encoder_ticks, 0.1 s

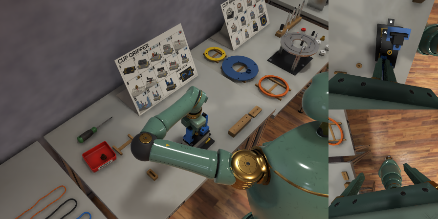R joints 143 84 -113 131 -119 129 -128, 330 -359 233, 0 0 -100, -77 -64 0, 110. L joints 109 67 -103 125 -120 102 -41, 400 291 122, 0 0 -100, -92 -40 0, 8. Torso joints 305. Base. Camera -324 598 1184, 62 -17 -76, -26 -97 0
3674,3003,762,3539,696,3519,588,110,3291,2808,873,3468,679,3212,1585,8,305,0,0,2048

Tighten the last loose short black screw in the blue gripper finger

3674,3003,762,3539,696,3519,588,110,3278,2811,889,3470,673,3222,1700,23,305,0,0,2048
